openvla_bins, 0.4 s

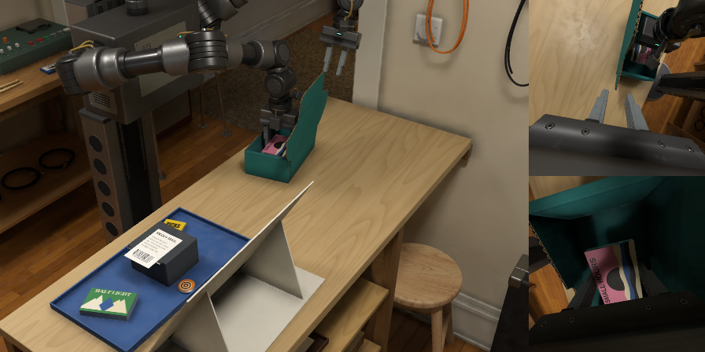R 47 -91 1875, 1 83 56, 92 22 -34, 69. L 201 -315 1868, -21 93 30, -91 -30 28, 30. Base. Camera 1879, -1 -83 -56

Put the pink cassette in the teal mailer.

128 144 139 128 128 128 155 128 128 128 128 128 128 69 128 128 128
